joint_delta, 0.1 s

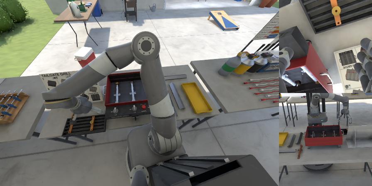R joints 2 45 84 115 -90 92 18, 358 380 186, 26 -8 -96, 48 88 6, 137, tips 0 -81 176, 30 79 178, 0 79 178, -30 79 178. Torso joints 655. Base. Head -15 55. Camera 9 138 773, 55 -15 -82, -26 -97 0

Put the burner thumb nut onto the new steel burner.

R417498460530436464496508t500494500i500506500m500506500r500506500 B500500500 E499500
